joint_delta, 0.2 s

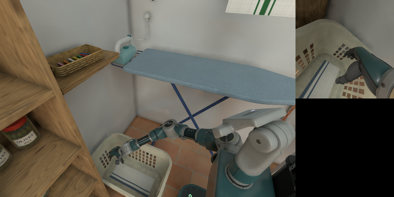R joints 60 23 -93 54 38 -35 61, 683 -114 253, 1 2 -100, 100 1 1, 88, tips 15 -5 124, 21 98 126, 4 98 125, -12 98 122, -28 99 105. Torso joints 264. Camera 221 311 1320, 33 -70 -63, -91 -42 0

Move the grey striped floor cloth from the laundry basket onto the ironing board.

R504505499511501494503499t500501500i500500500m500500500r500500500l500499500 T474
